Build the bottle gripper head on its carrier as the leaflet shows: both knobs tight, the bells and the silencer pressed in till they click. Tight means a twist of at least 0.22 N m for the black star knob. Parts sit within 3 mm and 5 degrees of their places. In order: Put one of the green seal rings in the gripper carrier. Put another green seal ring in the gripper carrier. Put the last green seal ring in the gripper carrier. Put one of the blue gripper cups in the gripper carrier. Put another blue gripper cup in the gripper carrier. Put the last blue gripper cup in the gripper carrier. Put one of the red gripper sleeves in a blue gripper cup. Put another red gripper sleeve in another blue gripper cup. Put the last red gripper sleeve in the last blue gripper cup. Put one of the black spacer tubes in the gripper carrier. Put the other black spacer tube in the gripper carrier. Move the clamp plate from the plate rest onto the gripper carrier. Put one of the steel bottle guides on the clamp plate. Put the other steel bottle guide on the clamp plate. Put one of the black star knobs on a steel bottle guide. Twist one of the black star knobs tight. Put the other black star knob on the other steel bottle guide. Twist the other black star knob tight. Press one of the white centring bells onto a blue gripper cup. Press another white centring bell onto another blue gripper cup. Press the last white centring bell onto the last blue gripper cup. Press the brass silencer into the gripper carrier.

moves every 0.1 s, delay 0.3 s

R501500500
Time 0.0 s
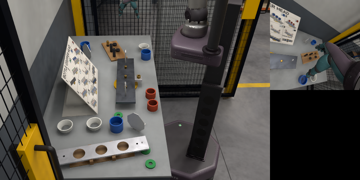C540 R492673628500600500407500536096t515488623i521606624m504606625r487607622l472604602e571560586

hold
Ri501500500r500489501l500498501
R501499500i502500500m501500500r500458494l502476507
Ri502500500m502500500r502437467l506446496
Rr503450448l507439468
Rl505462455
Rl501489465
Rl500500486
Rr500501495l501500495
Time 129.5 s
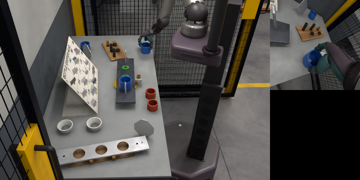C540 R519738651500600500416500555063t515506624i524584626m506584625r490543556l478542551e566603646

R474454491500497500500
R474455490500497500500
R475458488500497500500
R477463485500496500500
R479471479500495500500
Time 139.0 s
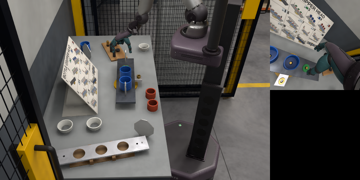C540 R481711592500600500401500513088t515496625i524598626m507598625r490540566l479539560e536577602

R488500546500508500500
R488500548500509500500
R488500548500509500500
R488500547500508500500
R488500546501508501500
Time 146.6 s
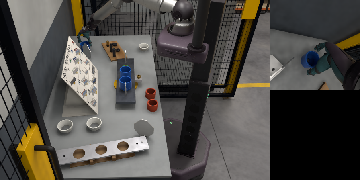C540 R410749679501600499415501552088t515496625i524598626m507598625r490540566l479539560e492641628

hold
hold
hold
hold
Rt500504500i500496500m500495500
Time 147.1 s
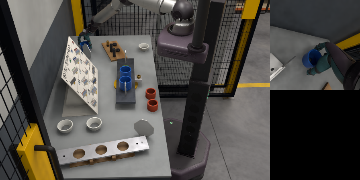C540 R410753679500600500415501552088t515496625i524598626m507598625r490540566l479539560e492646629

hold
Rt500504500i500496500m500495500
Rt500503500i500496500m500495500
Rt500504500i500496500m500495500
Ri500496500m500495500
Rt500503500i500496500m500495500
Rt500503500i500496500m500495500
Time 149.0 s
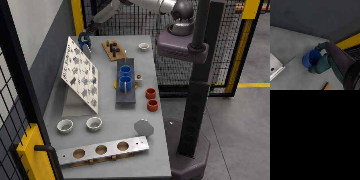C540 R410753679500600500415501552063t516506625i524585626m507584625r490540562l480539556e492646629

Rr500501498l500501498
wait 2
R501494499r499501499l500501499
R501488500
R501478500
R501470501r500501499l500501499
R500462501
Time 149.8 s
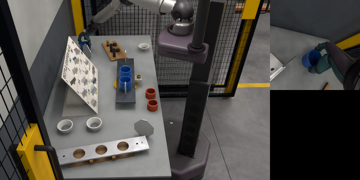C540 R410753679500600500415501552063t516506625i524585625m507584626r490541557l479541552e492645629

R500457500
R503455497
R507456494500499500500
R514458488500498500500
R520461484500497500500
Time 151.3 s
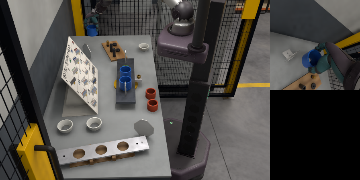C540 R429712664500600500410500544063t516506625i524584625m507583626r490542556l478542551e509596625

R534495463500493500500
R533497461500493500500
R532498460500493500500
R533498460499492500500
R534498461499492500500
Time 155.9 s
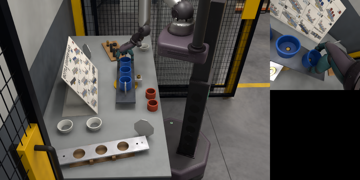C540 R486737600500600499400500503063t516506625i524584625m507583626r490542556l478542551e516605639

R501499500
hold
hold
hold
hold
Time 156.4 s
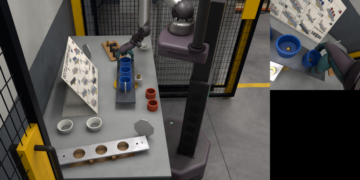C540 R486738600500600499400500503063t516506625i524584625m507583625r490542556l478542551e516607640

hold
R501499501t500517499i499493500m500492498r500501500
Rt500508500i499497500m500496499
Rt500499500i500501500m500501500r500499500
Rt500497500i500502500m500502500r500499500
Rt500495500i500504500m500504500
Rt499488500i500512500m500515500r500499502l500499501
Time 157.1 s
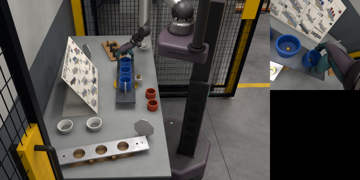C540 R486738601500600499400500503064t516506625i524585625m507583625r490543556l478542551e516606640

Rt499492500i500512500m500513500r500499506l501498505
Rt499497500i500508500r500499505l500499504
Ri500502500l501498504
Rr500500502l501498503
R501497500r500500502l501499503
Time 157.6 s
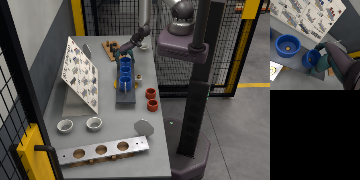C540 R486738601500600499400500503089t515494625i524598625m507598625r490541560l479540554e516606640

R501492500r500500502l500500502
R501485500r500500502
R501478499r500500502l500500501
R500471498500498500500r500500502l500500501
R498463497500495500500
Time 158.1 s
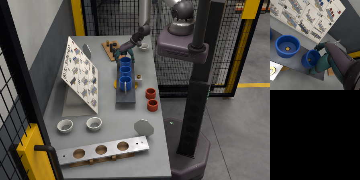C540 R486736601500600499400500503088t515496625i524598625m507598625r490540564l479539558e517605640

R495458495500491500500
R492456493500487500500
R492459492500486500500
R493463492500486500500
R495469494500488500500
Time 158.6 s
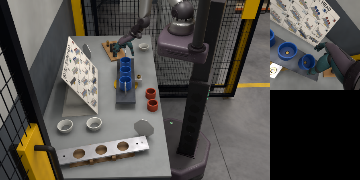C540 R485722600500600499400500496088t515496625i524598625m507598625r490540566l479539559e524590633

R496476496500491500500
R498484498500494500500
hold
hold
hold
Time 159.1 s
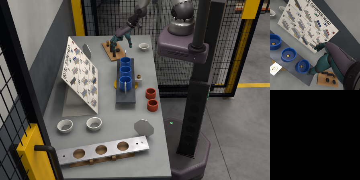C540 R482708597500600500402500479088t515496625i524598625m507598625r490540566l479539559e538577626

hold
B500503500
B499511500
B498523500
B498535500
B497546500
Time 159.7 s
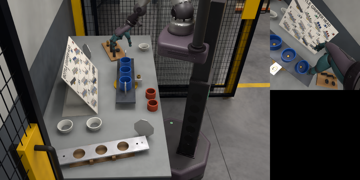C540 R481707597500600499403500477088t515496625i524598625m507598625r490540566l479539559e541576626

B496555501
B496562501
B496565500
B496567500
B495566500
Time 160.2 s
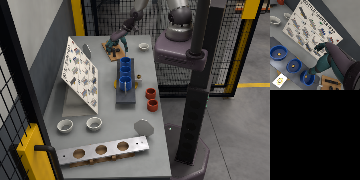C540 R475707578500600499403500477088t515496625i524598625m507598625r490540566l479539559e535576607

B496563501
B496557500
B497550500
B497540500
B498529501
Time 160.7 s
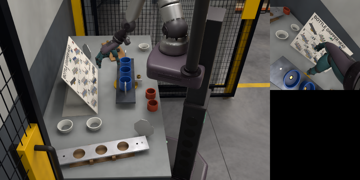C540 R465707544500600500403500477088t515496625i524598625m507598625r490540566l479539559e524576574

B499517500
hold
hold
hold
R501499499
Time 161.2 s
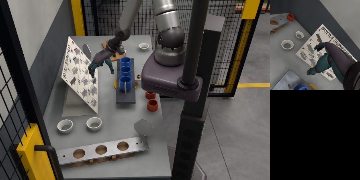C540 R459707526500600500403500477088t515496625i524598625m507598625r490540566l479539559e519577556

hold
hold
hold
hold
R500500496500499500500t500503499i500495500m500495500
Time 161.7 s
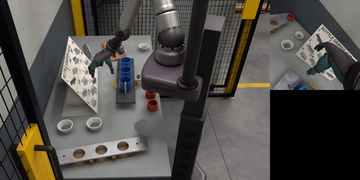C540 R459707526500600500403500477088t515496625i524598625m507598625r490540566l479539559e519576555

R499500490501497500500
R498500482501494501500t500503500i500495500m500495500
R497500476501492501500i500499500m500499500
R496500470501490501500t500507501i500497500m500497500r500500499
R494500465502488501500t500503500i500499500m500499500r499500500
R492500459502487502500t500504500i500497500m500497500
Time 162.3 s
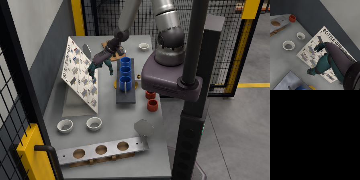C540 R458707523500600500404500473079t515499624i524593625m507593625r490540566l479539559e516576554

R491500455502486502500t500499499i500501500m499500500r500500501
R491500453502486502500i500501500
R492499453502485502500i500501500m500501500
R493499454502485502500t500499500
R493500455502485502500
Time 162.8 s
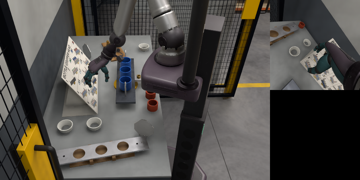C540 R455708507498600503410499456073t515503625i524591625m506591625r490540566l479539559e507576547

R493501455502486502500
R493501456502486502500
R493500456502486502500
R492499456502485502500
R492499456501485502500
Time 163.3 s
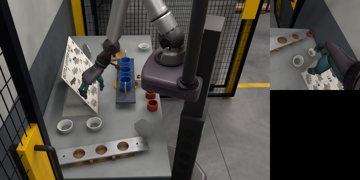C540 R451708487494600505422499438075t515502624i524592625m506592625r490540566l479539559e496576535

R491500456501486502500
R490501459501486502500
R488502461502487502500
R484504464502487502500
R480506466502488503500
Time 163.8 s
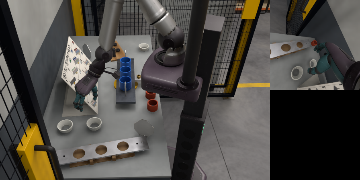C540 R447708468491599507437499422075t515502624i524592625m506592625r490540566l479539559e488578523

R477508468501488503500
R474510470501488504500
R471512472501489504500
R468513474501489504500
R466513476501489504500
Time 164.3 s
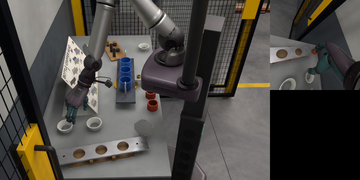C540 R439711453486599507453500412075t515502624i524592625m506592625r490540566l479539559e481583514

R466513478501489505500
R466513478501489505500
R465513477501490505500
R465514477501490504500
R466515478501490504500
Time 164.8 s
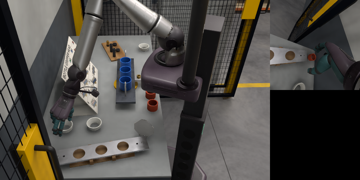C540 R424717442479598506468499405075t515502624i524592625m506592625r490540566l479539559e470594511

R468518482501491504500
R470521486501492504500
R473525491500493503500
R475528494500494503500
R479528498500496502500
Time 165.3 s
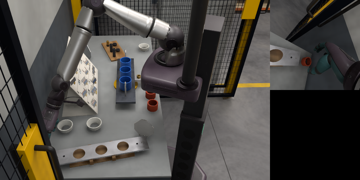C540 R409724432473596505482500402075t515502624i524592625m506592625r490540566l479539559e461610510

R484525500500497502500
R489520501
R492514502
R495508501
hold
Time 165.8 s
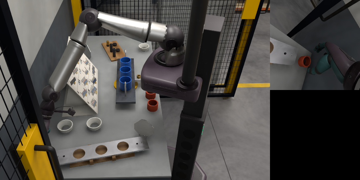C540 R399735430470595503489500401075t515502624i524592625m506592625r490540566l479539559e455627511

hold
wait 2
R502499501500499500500
R501500501
R500502500
R499504500
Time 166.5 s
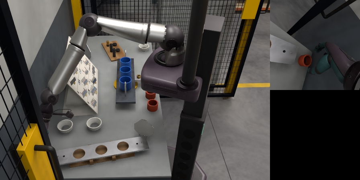C540 R397738430470595503490500401075t515502624i524592625m506592625r490540566l479539559e454633512

R498505499
R497505499
R497505499
R497506500
R498506501
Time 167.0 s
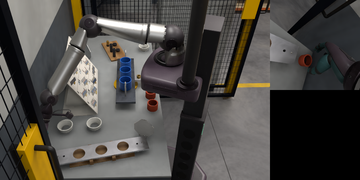C540 R396740430470595503490500400075t515502624i524592625m506592625r490540566l479539559e454635512

R498506500
R498506500
R498507500
R499507500
R499506500
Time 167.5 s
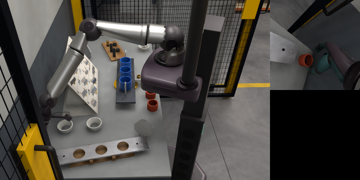C540 R395743430470595503490500400075t515502624i524592625m506592625r490540566l479539559e454639511

R499506501
R500506501
R500507501
R500506501
R500506501
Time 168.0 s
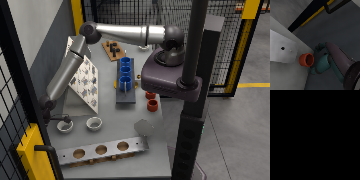C540 R394746430470595503490500400075t515502624i524592625m506592625r490540566l479539559e453642511

R500506501
R500506501
R500506500
R500506500
R501506500
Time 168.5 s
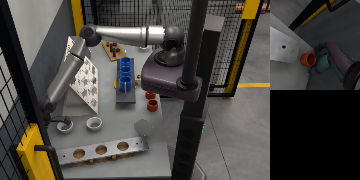C540 R393749430470595503490500400075t515502624i524592625m506592625r490540566l479539559e453645511

R502506500
R502506500
R502505500
R501505500
R501504500
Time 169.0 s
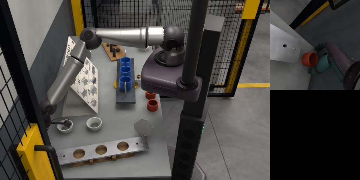C540 R393752430470595503490500400075t515502624i524592625m506592625r490540566l479539559e453648510

hold
hold
R501499500
R501499500
hold
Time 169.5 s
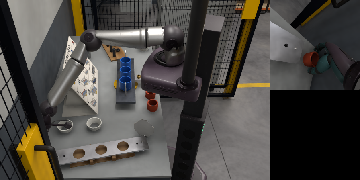C540 R393755430470595503490500400075t515502624i524592625m506592625r490540566l479539559e453651510

Rt500506500i500495500m500495500
hold
Ri500495500m500495500
Rt500505500i500495500m500495500
Rt500505500i500495500m500495500
Ri500495500m500495500
Rt500499500i500495500m500495500
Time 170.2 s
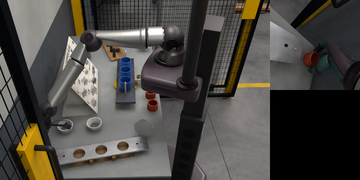C540 R393755429470595503490500400064t515508624i524586625m506586625r490540566l479539559e453651510

Ri500499500m500495500
Rt500504500i500499500m500499500
Rt501512500i500497500m500499500r500500498l500501499
Rt501517499i499494500m500496499r500500497l501500497
Ri499493499m500494498r500500497l501500497
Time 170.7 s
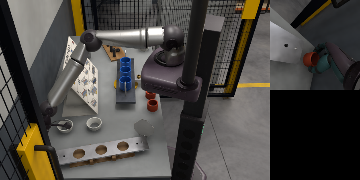C540 R393755429470595503490500400057t515508624i524581625m506580625r490540566l479539559e453651510

Rt501515498i499491499m500492498r500500497l501501497
Rr500500497l501500498
Rr500500497l500500498
Rr500500497l500500498
hold
Rr500501497l500501498
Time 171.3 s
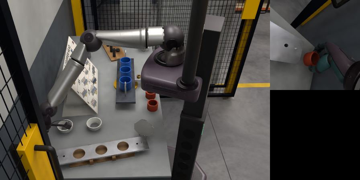C540 R393755429470595503490500400054t515512624i524581625m506580625r490540561l479540555e453651510

hold
hold
Rr500501499l500501499
hold
hold
R501498501t500515498r499501499
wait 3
R502494501
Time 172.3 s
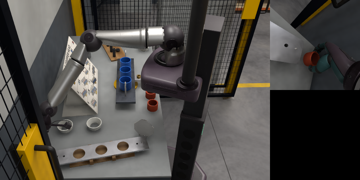C540 R393755429470595503490500400054t515512624i524581625m506580625r490542557l478541551e453651510

R503488502
R504480502
R505474502
R507468502500501500500
R511465504500502500500
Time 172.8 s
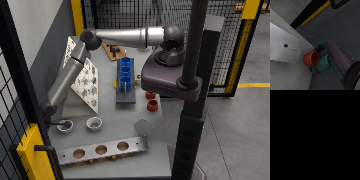C540 R393752430470595503490500400054t515512624i524581625m506580625r490542556l478541551e453649510

R519463508500505500500
R527463511500507500500
R532464513500508500500
R534465513500508500500
R533465514500509500500
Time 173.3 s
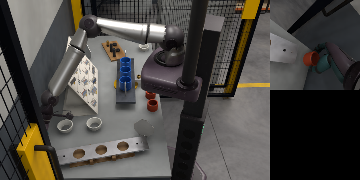C540 R397739431470595504487500401054t514512624i524581625m506580625r490542556l478541551e454635511

R533464514500509500500
R534465516501509499500
R534466519501509499500t502515498m500493499r500501499
R534470521500510500500
R533474524500510500500
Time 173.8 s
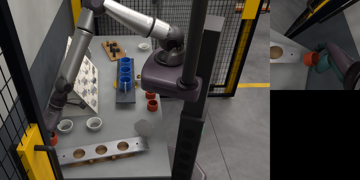C540 R411724437470595507475499403053t514512624i524581625m506580625r490542556l478541551e462608508

R534478527500511500500e529464495
R533482531501512500500
R534486535501512500500
R534489537501512500500
R533490538500513499500
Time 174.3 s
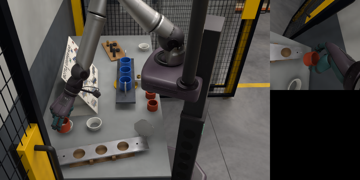C540 R425713447472595511460499408053t515512624i524581625m506580625r490543556l478541551e475589504

R531490539500513499500
R531490539500513500500
R532490540500513500500
R532490541501513500500
R532489541501513500500
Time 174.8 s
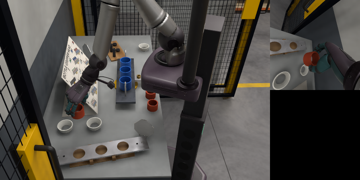C540 R438708463475595517444500417053t515512624i524581625m506580625r490543556l478541551e486578505

R530488541501513500500
R528489541500513500500
R524492542500512500500
R522496545500512500500
R518498547500512499500
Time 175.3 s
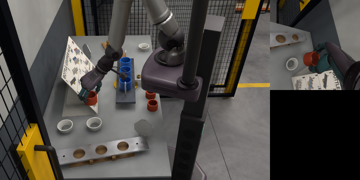C540 R451704480478595522429500429053t515512624i524581625m506580625r490543556l478541551e497570508

R515499548500513499500
R512499549500513500500
R511499549501513500500
R509499549501513500500
R508499550501512500500t500515499
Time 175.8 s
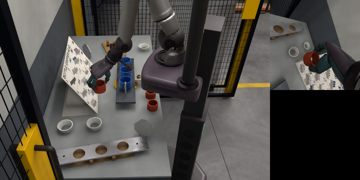C540 R459702499483595525418500443053t515512624i524581625m506580625r490543556l478541551e504566514

R507499550500512500500
R506500550500512500500
R505499549500513500500
R505499548500513500500
R505498548500513500500
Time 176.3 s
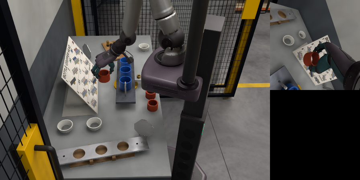C540 R462702520488595528409500459053t515512624i524581625m506580625r490543556l478541551e508566522

R506499549501512500500e511502518
R507499550501512500500
R508499550500512500500
R509499551500513500500
R512500550500513500500
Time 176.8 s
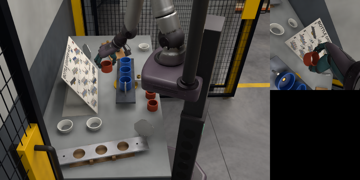C540 R464702541493595529403500477053t515512625i524581625m506580625r490543556l478541551e512566530

R515502549501513500500
R519504548501512500500
R522505547500512500500
R523505547500512500500
R524505547500513500500
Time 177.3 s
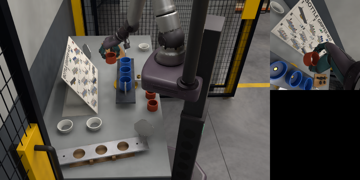C540 R468703563499595530400500496053t515512625i524581625m506580625r490543556l478541551e516568538

R524505547501513500500
R523505546501513500500
R522505545500512500500
R519510540500511500500
R516516534500509500500
